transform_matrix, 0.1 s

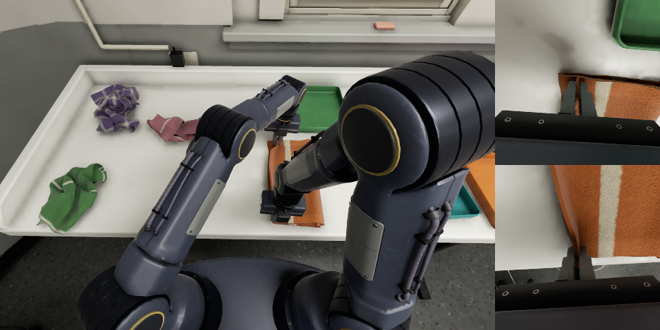R 296 -83 29, 0 7 -100, -5 -100 -7, 5. L 584 -106 29, 0 7 -100, -5 -100 -7, 3. Base. Head 0 56. Camera 44 -1 681, 56 0 -83, 0 -100 0
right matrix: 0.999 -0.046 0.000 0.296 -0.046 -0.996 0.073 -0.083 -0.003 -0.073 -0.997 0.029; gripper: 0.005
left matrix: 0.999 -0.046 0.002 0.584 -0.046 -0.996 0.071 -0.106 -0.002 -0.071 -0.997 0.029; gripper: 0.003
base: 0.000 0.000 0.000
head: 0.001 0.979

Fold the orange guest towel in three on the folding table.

right matrix: 0.999 -0.046 0.000 0.296 -0.046 -0.997 0.068 -0.083 -0.004 -0.068 -0.998 0.031; gripper: 0.003
left matrix: 0.999 -0.046 0.002 0.584 -0.046 -0.997 0.066 -0.106 -0.001 -0.066 -0.998 0.030; gripper: 0.002
head: 0.000 0.979
